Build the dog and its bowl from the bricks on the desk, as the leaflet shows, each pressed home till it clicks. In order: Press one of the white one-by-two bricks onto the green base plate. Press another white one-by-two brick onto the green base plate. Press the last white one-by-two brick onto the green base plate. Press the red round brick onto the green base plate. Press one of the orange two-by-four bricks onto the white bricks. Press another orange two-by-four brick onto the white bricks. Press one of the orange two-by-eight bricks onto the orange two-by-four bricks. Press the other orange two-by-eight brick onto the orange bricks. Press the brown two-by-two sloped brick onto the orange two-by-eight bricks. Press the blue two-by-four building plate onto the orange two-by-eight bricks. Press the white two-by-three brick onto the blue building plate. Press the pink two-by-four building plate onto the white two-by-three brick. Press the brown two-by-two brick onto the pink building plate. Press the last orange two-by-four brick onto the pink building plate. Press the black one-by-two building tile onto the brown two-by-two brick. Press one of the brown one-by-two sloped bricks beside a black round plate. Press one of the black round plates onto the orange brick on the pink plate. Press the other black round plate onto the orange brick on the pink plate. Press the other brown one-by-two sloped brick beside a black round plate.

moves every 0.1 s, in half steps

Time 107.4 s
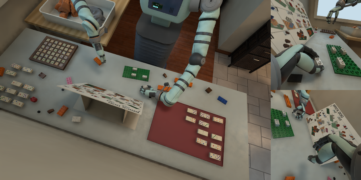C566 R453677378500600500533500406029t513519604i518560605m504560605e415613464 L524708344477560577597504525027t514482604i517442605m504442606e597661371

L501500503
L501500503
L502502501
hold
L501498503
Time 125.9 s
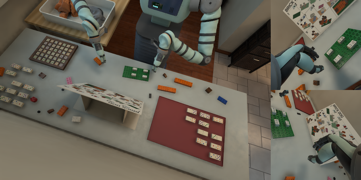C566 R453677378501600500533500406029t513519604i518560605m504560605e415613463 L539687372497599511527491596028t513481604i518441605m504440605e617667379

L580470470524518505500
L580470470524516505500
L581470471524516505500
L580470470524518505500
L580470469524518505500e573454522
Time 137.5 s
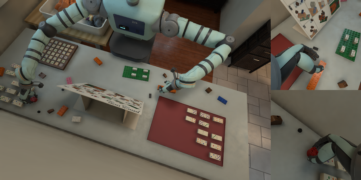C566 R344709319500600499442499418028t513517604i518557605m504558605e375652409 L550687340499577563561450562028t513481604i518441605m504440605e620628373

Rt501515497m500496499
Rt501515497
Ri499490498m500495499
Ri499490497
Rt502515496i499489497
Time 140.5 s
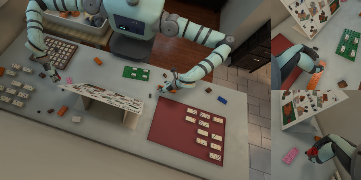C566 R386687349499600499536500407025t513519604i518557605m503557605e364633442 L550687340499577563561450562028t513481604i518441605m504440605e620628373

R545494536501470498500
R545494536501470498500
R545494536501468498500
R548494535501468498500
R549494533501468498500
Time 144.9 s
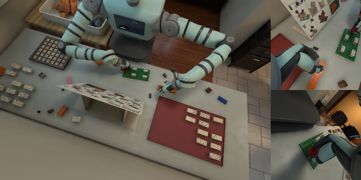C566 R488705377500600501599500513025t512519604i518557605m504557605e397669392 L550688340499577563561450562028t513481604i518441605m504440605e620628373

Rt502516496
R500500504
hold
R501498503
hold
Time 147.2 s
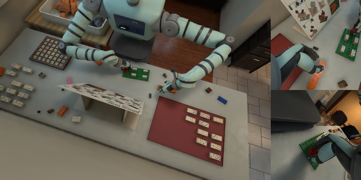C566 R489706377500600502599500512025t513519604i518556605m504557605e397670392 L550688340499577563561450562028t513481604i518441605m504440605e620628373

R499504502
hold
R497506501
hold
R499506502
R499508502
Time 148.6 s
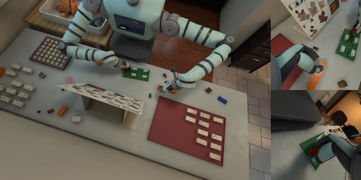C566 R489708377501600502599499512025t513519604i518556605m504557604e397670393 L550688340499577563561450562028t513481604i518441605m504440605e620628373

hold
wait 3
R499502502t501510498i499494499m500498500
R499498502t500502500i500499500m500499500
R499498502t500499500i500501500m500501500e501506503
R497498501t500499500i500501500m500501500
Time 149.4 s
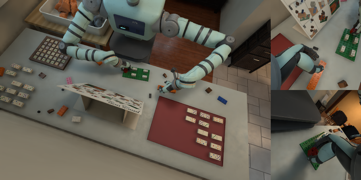C566 R489707377500600502599499512028t513517605i518558606m504558605e397671393 L550688340499577563561450562028t513481604i518441605m504440605e620628373

Rt500498500i500502500m500502500
R499496502t500498500i500502500m500503500
Rt500493500i500509500m500508500
Ri500510500m500509500
hold
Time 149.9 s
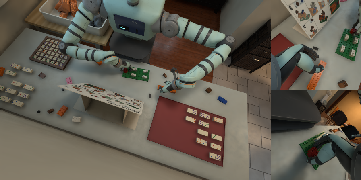C566 R489707377500600502599499512043t513511605i518567606m504567605e397671393 L550687340499577563561450562028t513481604i518441605m504440605e620628373

hold
R498486504
R498472504
R497450501
R489438499
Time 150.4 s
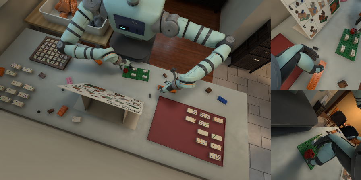C566 R488699377500600502599499512046t513510605i518569606m504569605e396667391 L550687340499577563561450562028t513481604i518441605m504440605e620628373

R462452496500504500500
R435472492500508500500
R418486491500510500500
R412492491500510500500e439484562
R410492490500510500500
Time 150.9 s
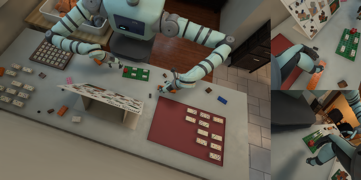C566 R469694375501600501600499504046t513510605i518569606m504569605e382658401 L550688340499577563561450562028t513481604i518441605m504440605e620628373

R411494488500512500500
R414496487499512502500
R411496488501510503500
R411494488502510501500
R411494488500512500500
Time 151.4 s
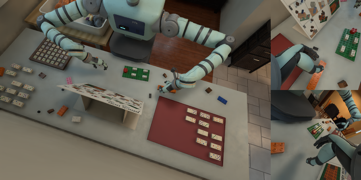C566 R444692371501600501600499493046t513510605i518569606m504569605e370651419 L550687340499577563561450562028t513481604i518441605m504440605e620628373

R409494487499512502500
R409494487499510502500
R411494488499510502500
R414494487499512502500
R412494486499512502500
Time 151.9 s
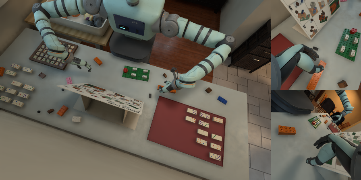C566 R420691367501600500598499482046t513510605i518569606m504569605e365643433 L550687340499577563561450562028t513481604i518441605m504440605e620628373

R411494488500510500500
R413492489500510500500
R414494485499512502500
R427496471497512503500
R444498455494510504500
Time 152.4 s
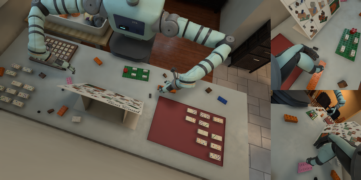C566 R397690361501600499596499472046t513510605i518569606m504569605e364639438 L550687340499577563561450562028t513481604i518441605m504440605e620628373

R459502435490510507500
R470504420488512508500
R475504416486512507500
R476504417484512506500
R478502418484512506500
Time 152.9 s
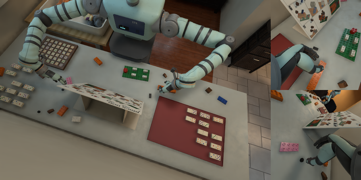C566 R388692341496599489593499463046t513510605i518569606m504569605e368647425 L550687340499577563561450562028t513481604i518441605m504440605e620628373

R481502417486512507500
R492508417489510506500
R505514417491508505500
R518520418493508506500
R528524418493506506500
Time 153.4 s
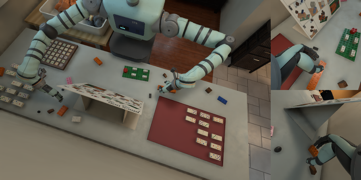C566 R387697316491598481589499455046t513510605i518569606m504569605e376652406 L550687340499577563561450562028t513481604i518441605m504440605e620628373

R533522423494506504500
R532520431
R522514451497504503500
R516506470
R510500487
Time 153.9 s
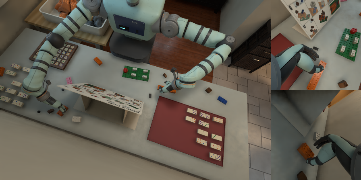C566 R392702301490597480588499452046t513510605i518569606m504569605e389654391 L550688340499577563561450562028t513481604i518441605m504440605e620628373

hold
hold
hold
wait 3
R503496503
hold
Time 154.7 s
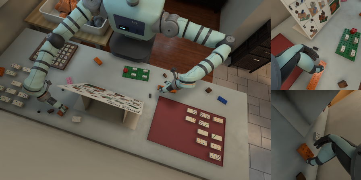C566 R393702301489597479588499452046t513510605i518569606m504569605e389654391 L550688340499577563561450562028t513481604i518441605m504440605e620628374

hold
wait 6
R500500504
R500508504
R498520504499500502500
R498530505
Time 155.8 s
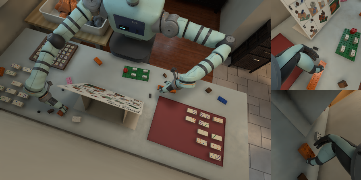C566 R393704301489597479588500452046t513510605i518569606m504569605e390655391 L550688340499577563561450562028t513481604i518441605m504440605e620628374

R499524506
R500512504498502499500
hold
R500498504
hold
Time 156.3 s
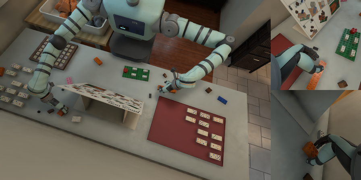C566 R392708302489597478587499451046t513510605i518569606m504569605e390657391 L550688340499577563561450562028t513481604i518441605m504440605e620628374

hold
Rt500504500i500497500m500498501
Rt500506500i500495500m500496501
Rm500495500
Rt500505500i500495500m500495500
Rt500504500i500494500m500494500
Rt500504500i500494500m500495500
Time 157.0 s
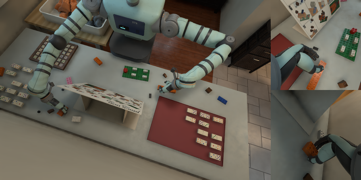C566 R392708302489597478587499451032t513517605i518562606m504562605e390657391 L550688340499577563561450562028t513481604i518441605m504440605e620628374

Rt499504500i500494500m500495500
Rt499499500i500499500m500494500
Rt500504499i499497499m500499499
Rt501512497i499493498m500498498
Rt502519495i499490497m500497498
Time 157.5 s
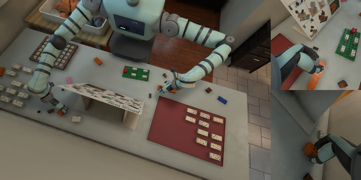C566 R392708302489597478587499451029t513517605i518558605m504559605e390657391 L550688340499577563561450562028t513481604i518441605m504440605e620628374

Ri500490497m500495498
Ri500489497
Rt501516496m500494499
hold
hold
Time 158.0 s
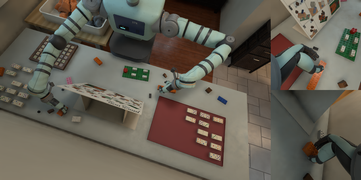C566 R392708302489597478587499451027t513519604i518558605m503559605e390657391 L550688340499577563561450562028t513481604i518441605m504440605e620628374

hold
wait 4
R500486504
R500470504
R500446504
R497428507e481464502
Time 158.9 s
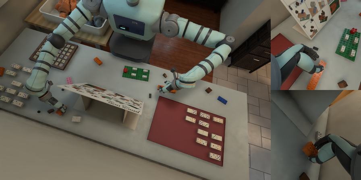C566 R392702302488597478587500451027t513519604i518558605m503559605e388655392 L550688340499577563561450562028t513481604i518441605m504440605e620628374

R486436531500498500500
R475456559500496500500
R467470577500494500500
R464476585501494498500
R467478586501494498500
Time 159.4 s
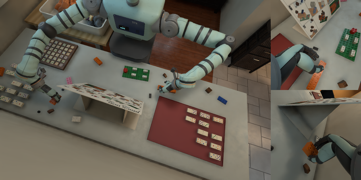C566 R386691317488597478589500454027t513519604i518558605m503559605e375650408 L550687340499577563561450562028t513481604i518441605m504440605e620628374

R479480585503492499500
R506484582503492499500
R533488581501490498500
R547492581501490498500
R550492578501490498500
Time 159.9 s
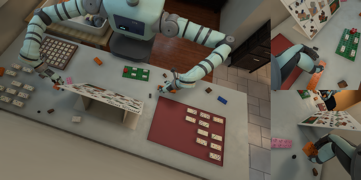C566 R390687339490597477592501461027t513519604i518558605m503559605e366645428 L550687340499577563561450562028t513481604i518441605m504440605e620628373

R550492578501490498500e488470556
R552492579503490499500
R552490579501490498500
R553492577502490496500
R556492570502490496500
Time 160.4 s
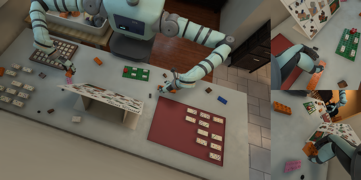C566 R404686360492597476595500469027t513519604i518558605m503559605e364635444 L550687340499577563561450562028t513481604i518441605m504440605e620628373

R564492558501490498500
R576496537
R587498516501496498500
R592500505
R592500505
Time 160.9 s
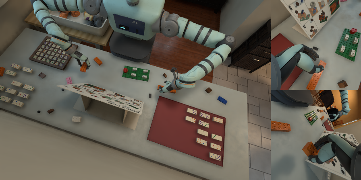C566 R423685368493597476597500474027t513519604i518558605m503559605e364637442 L550687340499577563561450562028t513481604i518441605m504440605e620628373

R592500507498496499500
R592500507
R593498507501498498500
R592498507501498498500
R592500505
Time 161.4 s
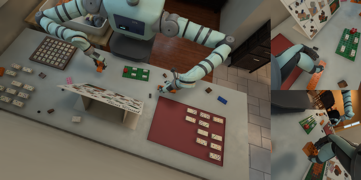C566 R451686369494597476597500476027t513519604i518558605m503559605e369649421 L550687340499577563561450562028t513481604i518441605m504440605e620628373

R592500505498498499500
R592498507499496497500
R592500507
R592500507500498500500
R590498506498498499500
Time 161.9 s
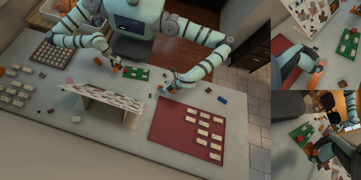C566 R477687370495597476598500478027t513519604i518558605m503559605e386658396 L550688340499577563561450562028t513481604i518441605m504440605e620628373

R591498504499496497500e584526433
R592498505
R592498507
R589498508498498499500
R591500508498496499500e592512467
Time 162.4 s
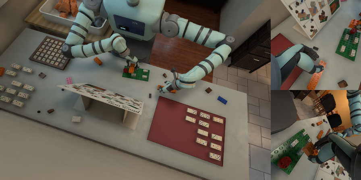C566 R502688370495597475598500480027t513519604i518558605m503559605e411661379 L550688340499577563561450562028t513481604i518441605m504440605e620628373

R592500507
R588502505499498497500
R579510505499498497500
R549534503
R517554501
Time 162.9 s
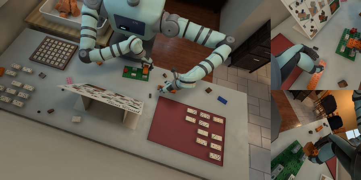C566 R523690371496597475598500482027t513519604i518558605m503559605e432665374 L550688340499577563561450562028t513481604i518441605m504440605e620628373

R502550501
R497532503
R497514503
hold
hold
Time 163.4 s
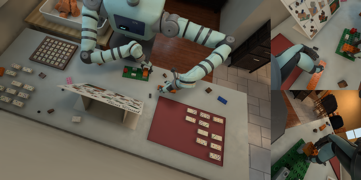C566 R524700371497597475598499482027t513519604i518558605m503559605e432670377 L550688340499577563561450562028t513481604i518441605m504440605e620628373

hold
Rt502516496m500494497
hold
R497498501
hold
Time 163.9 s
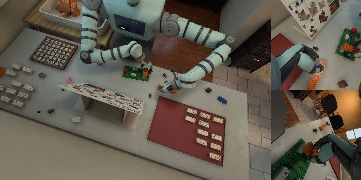C566 R524700371497597475598499482026t513519604i518558605m503558605e431670377 L550688340499577563561450562028t513481604i518441605m504440605e620628373

hold
hold
R499496502
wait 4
R499498502502498501500
R499500502504496500500
R499500502504498500500
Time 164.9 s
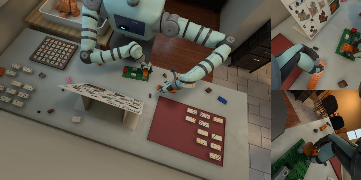C566 R524701371497597477599499484026t514519604i518558605m503558605e431670377 L550688340499577563561450562028t513481604i518441605m504440605e620628373

R499500502504498500500
hold
Rt500516496
hold
hold
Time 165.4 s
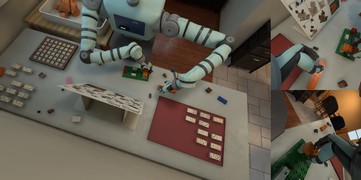C566 R524701371497598478599500485026t513519604i518558605m503558605e431670377 L550688340499577563561450562028t513481604i518441605m504440605e620628373

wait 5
R498496504
R498498504501502498500
R498498504501504498500
hold
hold
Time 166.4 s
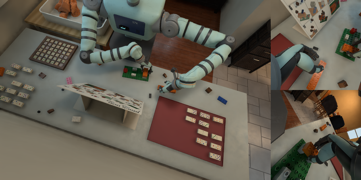C566 R524701371497598479599499483026t513519604i518558605m503558605e431670378 L550688340499577563561450562028t513481604i518441605m504440605e620628373

hold
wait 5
R498498504498502499500
R498500504
hold
R499500502
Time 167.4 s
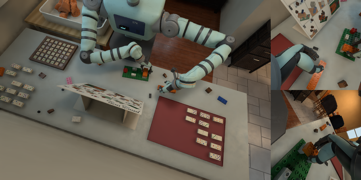C566 R524701371497598478598499482026t512519604i518558605m503558605e431671378 L550688340499577563561450562028t513481604i518441605m504440605e620628373

hold
R499500502
R499502502
R499502502
R499504502
hold
R499506502
hold
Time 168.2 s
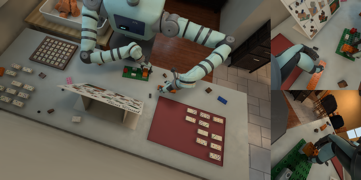C566 R524702372498598478598498482026t512519604i518557605m503558604e431672378 L550688340499577563561450562028t513481604i518441605m504440605e620628373

R499506502t503516496m501495499
R499506502
R499508502
hold
R499508502
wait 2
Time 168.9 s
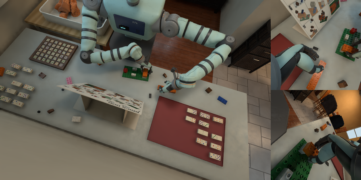C566 R524703371498598478598498482026t512519604i518557605m504558604e431672379 L550688340499577563561450562028t513481604i518441605m504440605e620628373

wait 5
R499502502t503514497i499491498m500496499
R499498502t501506499i500496499m500498500
R499498502t500499500i501500500m500501500
R499496502t500499500i500501500
Rt500499500i500502500m500502500
Rt500498500i500502500m500502500
Rt500496500i500505500m500505500
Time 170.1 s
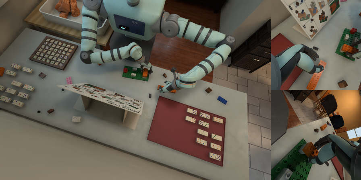C566 R524702371497598478598499482031t512516604i518559605m504560605e431672378 L550688340499577563561450562028t513481604i518441605m504440605e620628373

Rt500493500i500508500m500508500
Rt501495500i500507500
hold
R499496502i500502500
R499486502
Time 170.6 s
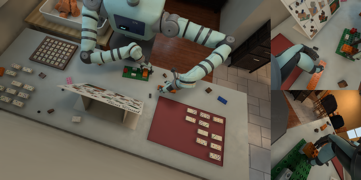C566 R524702371497598478598499482045t513510604i518568605m504568605e431672378 L550687340499577563561450562028t513481604i518441605m504440605e620628373

R497472503
R495454502
R488442503503498499500e493470486
R462456507504492500500
R433478511506484501500
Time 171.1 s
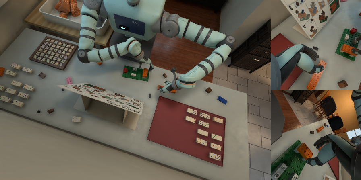C566 R520692372498598480599499485046t513510604i518568605m504568605e427665376 L550688340499577563561450562028t513481604i518441605m504440605e620628373

R417490513511482501500
R411496512511480501500e411496527
R411498512510480502500
R413498513512480503500
R413496513513480501500
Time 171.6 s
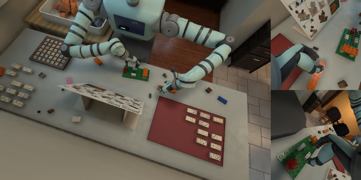C566 R497691375501599489600500503046t513510604i518568605m504568605e403662383 L550688340499577563561450562028t513481604i518441605m504440605e620628373

R413496513511480501500e424488551
R411498512510480502500
R409498511512480503500
R412500515510480502500
R417504519508478502500
